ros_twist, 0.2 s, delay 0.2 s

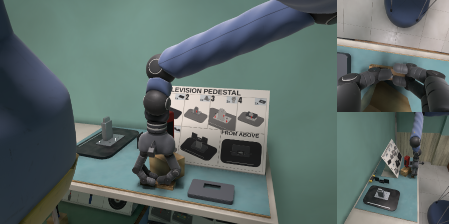R 560 -207 845, 0 3 -100, 8 100 3, 1, tips 0 -13 158, 15 10 159, -15 10 160. Base. Camera -116 -339 1290, 95 13 -29, 13 -99 -1

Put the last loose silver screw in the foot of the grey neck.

twist: {linear: {x: 0.000, y: 0.000, z: 0.027}, angular: {x: 0.00, y: 0.00, z: 0.00}}
gripper: {position: 0.000}
thumb: {thumb_x: 0.000, thumb_y: 0.000, thumb_z: 0.000}
index: {index_x: 0.000, index_y: 0.000, index_z: 0.000}
middle: {middle_x: 0.000, middle_y: 0.000, middle_z: 0.000}
cmd_vel: {linear: {x: 0.000, y: 0.000}, angular: {z: 0.00}}
